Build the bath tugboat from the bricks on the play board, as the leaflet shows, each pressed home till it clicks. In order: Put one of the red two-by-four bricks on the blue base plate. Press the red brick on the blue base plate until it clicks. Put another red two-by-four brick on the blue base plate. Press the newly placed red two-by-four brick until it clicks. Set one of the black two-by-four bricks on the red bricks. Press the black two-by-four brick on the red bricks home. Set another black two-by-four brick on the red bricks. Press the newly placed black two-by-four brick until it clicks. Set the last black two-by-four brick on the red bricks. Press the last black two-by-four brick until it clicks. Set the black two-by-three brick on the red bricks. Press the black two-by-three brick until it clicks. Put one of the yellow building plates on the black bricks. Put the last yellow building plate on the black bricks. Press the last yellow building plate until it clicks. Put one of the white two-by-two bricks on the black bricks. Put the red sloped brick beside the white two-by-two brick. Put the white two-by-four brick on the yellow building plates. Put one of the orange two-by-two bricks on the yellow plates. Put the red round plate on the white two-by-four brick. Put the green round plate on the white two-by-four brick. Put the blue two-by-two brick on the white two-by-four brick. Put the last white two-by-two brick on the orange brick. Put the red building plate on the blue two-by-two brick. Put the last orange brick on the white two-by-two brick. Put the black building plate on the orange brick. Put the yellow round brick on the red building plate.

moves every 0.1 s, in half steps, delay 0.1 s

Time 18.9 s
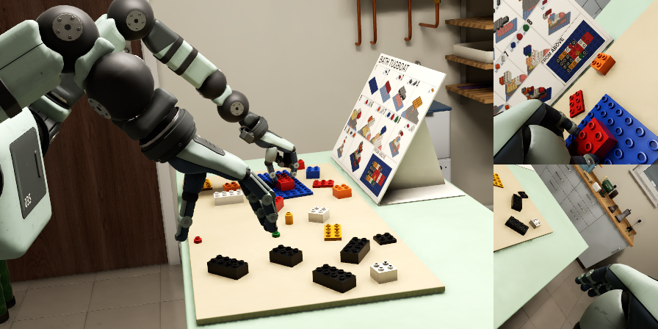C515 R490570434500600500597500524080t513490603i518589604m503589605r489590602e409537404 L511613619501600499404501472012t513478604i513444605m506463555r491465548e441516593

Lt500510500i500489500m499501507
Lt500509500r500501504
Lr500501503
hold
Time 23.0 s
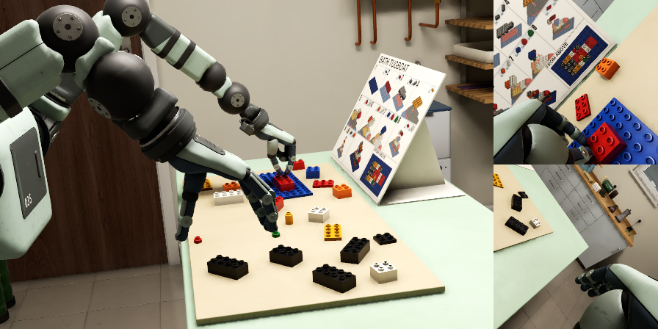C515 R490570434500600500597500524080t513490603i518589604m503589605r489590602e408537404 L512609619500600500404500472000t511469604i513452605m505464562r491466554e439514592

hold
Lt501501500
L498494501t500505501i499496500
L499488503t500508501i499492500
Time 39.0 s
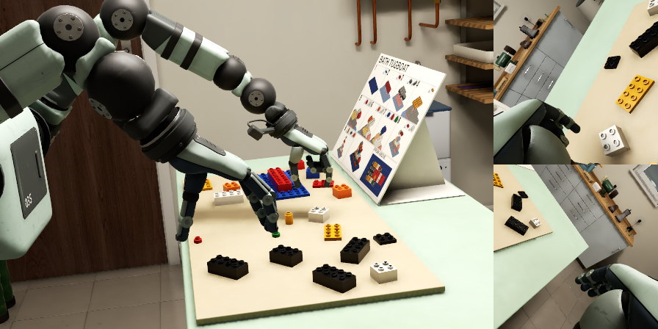C515 R490570434500600500597500524080t513490603i518589604m503589605r489590602e408537404 L526602566500600501402500519028t512489605i512433606m506464562r492466555e442515571

L522504402498518501500
L524504398498518501500
L524504398499518498500
L524504398499520498500
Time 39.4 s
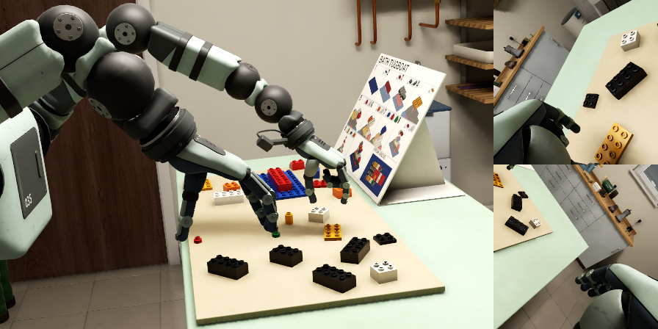C515 R490570434500600500597500524080t513490603i518589604m503589605r489590602e408537404 L531603546500600500405500531028t512489605i512433606m506464562r492466555e445520565

L522506402500520500500
L520514410500516500500
L516522424499514498500
L511526452
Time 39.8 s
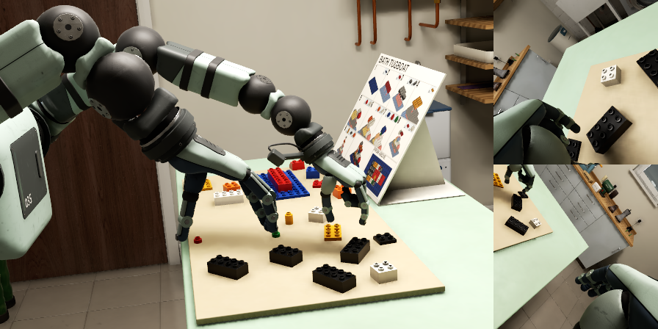C515 R490570434500600500597500524080t513490603i518589604m503589605r489590602e408537404 L536607524500600500410500544028t512489605i512432606m506464562r492466555e450533556

L507524475499504498500
L499514491
L497504499
hold
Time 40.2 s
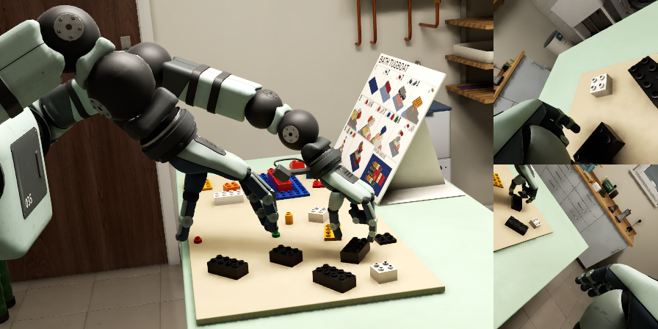C515 R490570434500600500597500524080t513490603i518589604m503589605r489590602e408537404 L538610520500600500411500546028t512489605i512432606m506464562r492466555e452537555

hold
hold
hold
L498498504
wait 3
L498510501500498500500
L499522503
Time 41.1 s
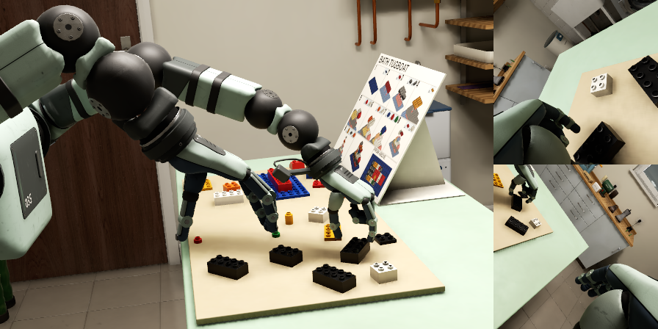C515 R490570434500600500597500524080t513490603i518589604m503589605r489590602e408537404 L538610521500600500411500546028t512489605i512432606m506464562r492466555e452537555

L499526503500498500500
L499524503
L498514501
hold
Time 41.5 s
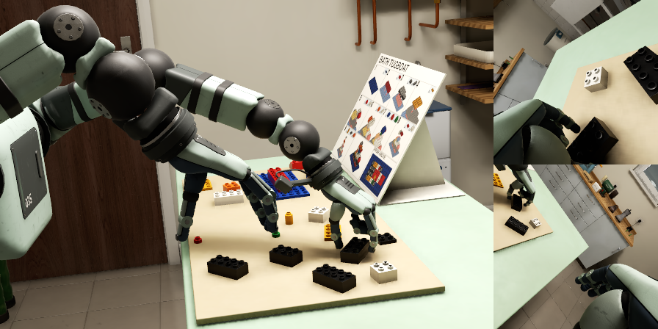C515 R490570434500600500597500524080t513490603i518589604m503589605r489590602e408537404 L538616521500600500410500544028t512489605i512432606m506464562r492466555e453540555

hold
Lt500498500i500502500
Lt500494500i500506500
Li500505500
Lt500495500i500506500
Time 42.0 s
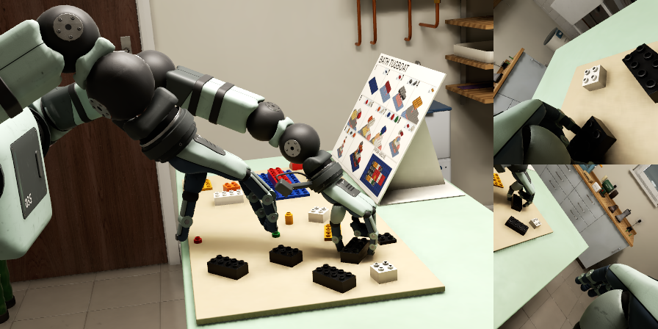C515 R490570434500600500597500524080t513490603i518589604m503589605r489590602e408537404 L538616521500600500410500544024t512486605i512436606m506464562r492466555e453541554

Lt500496500i500506500
Lt500496500
Lt500498500i500502500
Lt501492498i501509498m500500499r500500499
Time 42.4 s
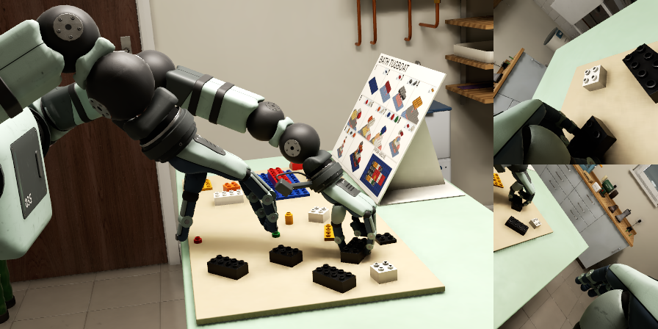C515 R490570434500600500597500524080t513490603i518589604m503589605r489590602e408537404 L538616521500600500410500544017t513482605i513441606m506464562r492466555e453541554

Lt500498500i500502500m499500500r500500501
Lt500497499i500504499r501500500
Lt500491498i501510497m500500498r500500499
Lt501483496i502516495r500500497
Li502515495m500500497
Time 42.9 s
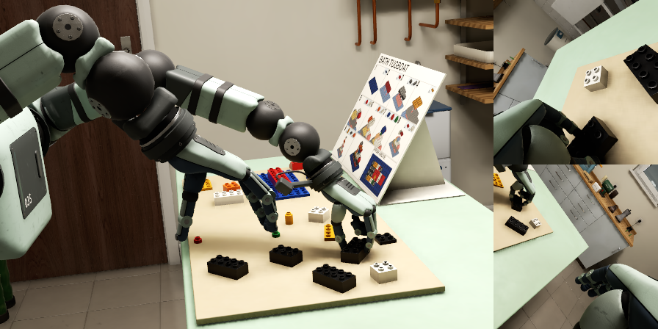C515 R490570434500600500597500524080t513490603i518589604m503589605r489590602e408537404 L538616521501600500410500544014t513480604i513444605m505463562r492466555e453540554

Lm500500497r500500498
L497496502t501487497i501512497r500500498
L497460502t501490498i501510498m500500497r500500498
L499424503t501492498i501508498r500500498
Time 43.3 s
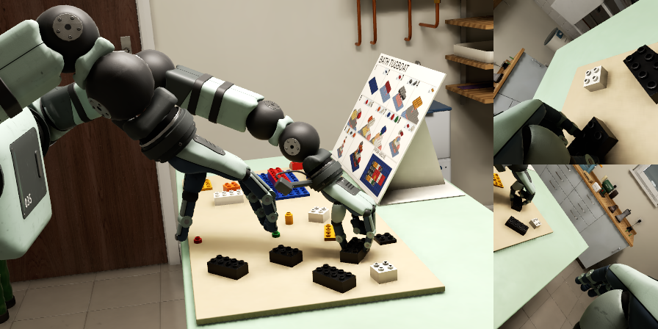C515 R490570434500600500597500524080t513490603i518589604m503589605r489590602e408537404 L538616521500600500410500544012t513479604i513446605m506463559r492466552e453540554

L498436504t500494499i501506499m500500497r500500498
L495474503t500496499i501505499r500499498
Lt500496499i500504499r500499499
L501498502t500496499i500504499m500500501r500499501
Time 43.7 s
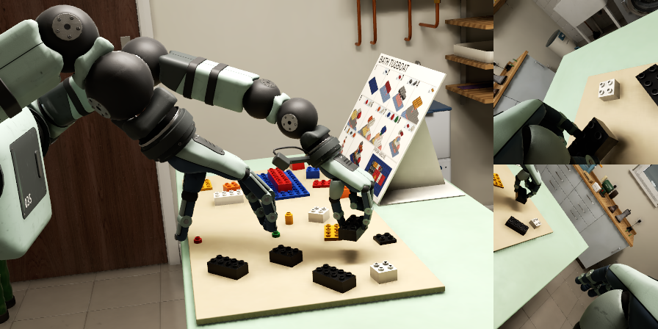C515 R489570434500600500597500524080t513490603i518589604m503589605r489590602e408537404 L538605521500600500410500544014t513480605i513444606m506463556r492466550e451535555

Lt500496499i500503499m500500502r500500502
Lm500500503r500500503
L496496505t500497500m500500503
L495484512t500493499i501508498
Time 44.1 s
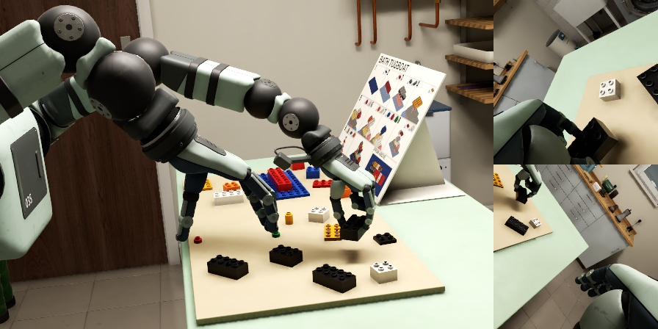C515 R490570434500600500597500524080t513490603i518589604m503589605r489590602e408537404 L538605521500600500410500544017t512482604i512442606m506463558r492465552e451535555

L492474523500504500500t501488498i502512497m500500499r500500499
L485476546500512500500t501484497i502515496m500500497r500500498
L477482569500518500500t501484496i502515496e496468553
L474490587500524500500m500500497r500500498
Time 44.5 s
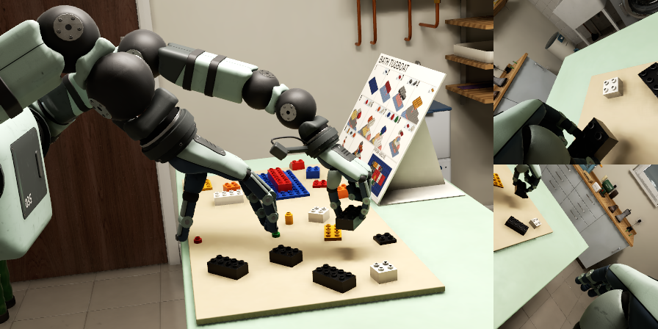C515 R490570434500600500597500524080t513490603i518589604m503589605r489590602e408537404 L536601528500600500413500549016t512482605i512443605m506463557r492465551e449528562

L473496594500528500500t501486497i502514497r500500498
L473500601500528500500t501487498i502513497m500500498
L471502602500528500500t501488498i502512497m500499498r500499498
L470502603500528500500t501490498i502510497
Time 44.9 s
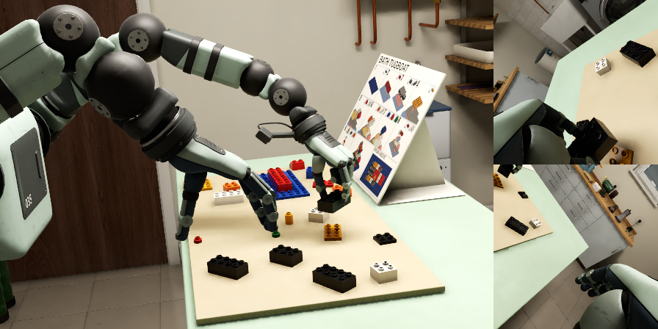C515 R490570434500600500597500524080t513490603i518589604m503589605r489590602e408537404 L531600548501600500425500566016t512482605i512443606m506463554r492465549e449524577

L470502603498528501500t500492498i501508498
L471500602499528503500t500494499i501507499m500500502r500500501
L471500602501528502500t501493499m500501503r500501502
L472500599500528500500t501489498i502511497
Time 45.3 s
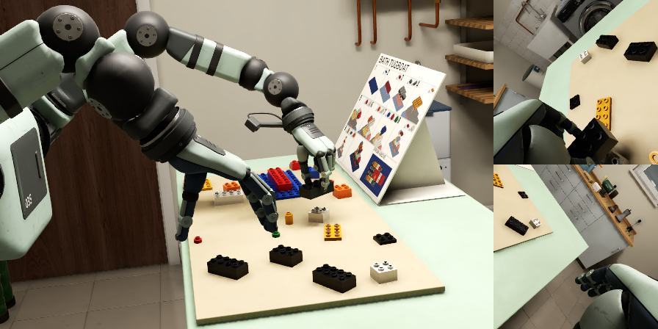C515 R490570434500600500597500524080t513490603i518589604m503589605r489590602e408537404 L525601567500600500438500579017t512482605i512442606m506462553r492464548e448525589

L470500600500528500500t501490498i501510497m499500500r499500500
L471502598500528500500t501492499i501508498
L471504598500528500500m499500500
L472502595500528500500t501488498i502511498
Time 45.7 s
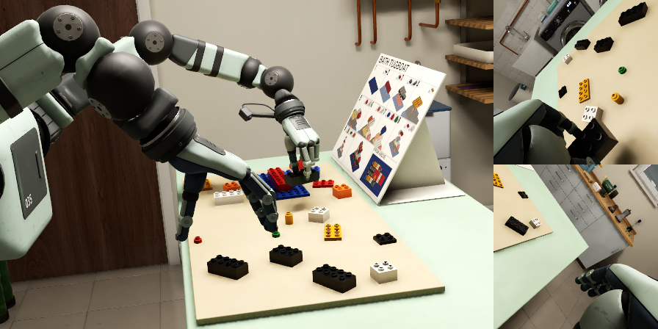C515 R490570434500600500597500524080t513490603i518589604m503589605r489590602e408537404 L519601591501600500458500591017t512482605i513443605m505463555r491465549e447534608

L472500595501526502500m500500499r501500499
L473508585501524502500
L477516569500520500500t500491498i500509497
L485522546t500493499i500508498
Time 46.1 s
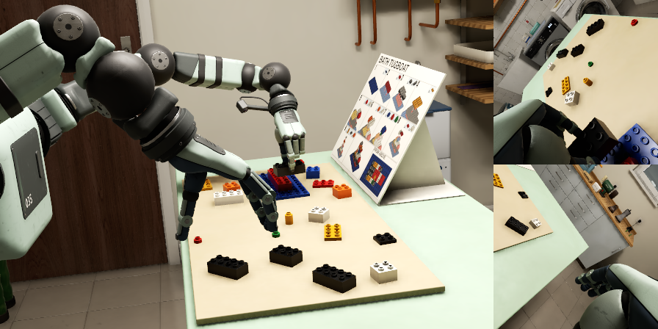C515 R490570434500600500597500524080t513490603i518589604m503589605r489590602e408537404 L514602608500600500475500597017t512482605i513443606m505463554r492465548e445545618

L491522524500504500500t500494499i500506499m500500501r500500501
L495514507i501507499m500500502r500500502
Lm500500503
Li501506499r500501502
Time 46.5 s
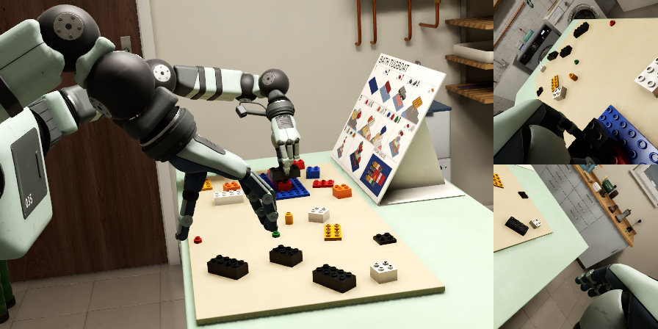C515 R490570434500600500597500524080t513490603i518589604m503589605r489590602e408537404 L512607615500600500480500598017t512482605i512442606m505463555r492465549e444552621

Lt501495499m500500502r500501502
Li501505499m500500502r500501502
Lm500500502r500500502
L498498497t500496499i500504499m500500502r500500502
